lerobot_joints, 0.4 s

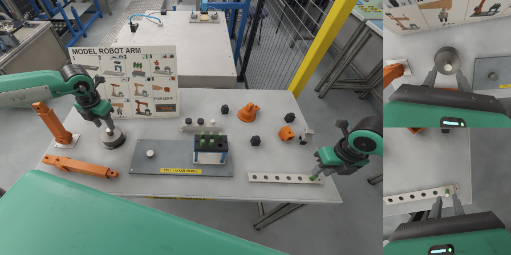R joints 79 63 -96 118 78 -78 41, 485 -311 71, 0 0 -100, 26 -97 0, 27. L joints 84 85 -99 119 -98 77 -145, 435 459 95, 0 0 -100, 0 -100 0, 48. Torso joints 660. Base. Head 17 52. Camera 126 23 624, 59 18 -79, 29 -96 0
{"right_j1.pos": 78.8, "right_j2.pos": 63.5, "right_j3.pos": -96.1, "right_j4.pos": 117.8, "right_j5.pos": 77.6, "right_j6.pos": -78.2, "right_j7.pos": 40.8, "right_grip.pos": 24, "left_j1.pos": 83.8, "left_j2.pos": 84.9, "left_j3.pos": -99.1, "left_j4.pos": 118.7, "left_j5.pos": -98.2, "left_j6.pos": 76.7, "left_j7.pos": -145.1, "left_grip.pos": 43, "t1.pos": 659.9, "forward.pos": 0.0, "left.pos": 0.0, "turn_left.pos": 0.0, "pan.pos": 17.0, "tilt.pos": 51.9}

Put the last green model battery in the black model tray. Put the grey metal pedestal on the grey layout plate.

{"right_j1.pos": 75.8, "right_j2.pos": 62.6, "right_j3.pos": -96.9, "right_j4.pos": 115.8, "right_j5.pos": 75.4, "right_j6.pos": -75.2, "right_j7.pos": 40.3, "right_grip.pos": 24, "left_j1.pos": 80.7, "left_j2.pos": 83.4, "left_j3.pos": -100.6, "left_j4.pos": 117.2, "left_j5.pos": -100.5, "left_j6.pos": 72.9, "left_j7.pos": -144.4, "left_grip.pos": 43, "t1.pos": 660.0, "forward.pos": 0.0, "left.pos": 0.0, "turn_left.pos": 0.0, "pan.pos": 16.9, "tilt.pos": 51.9}
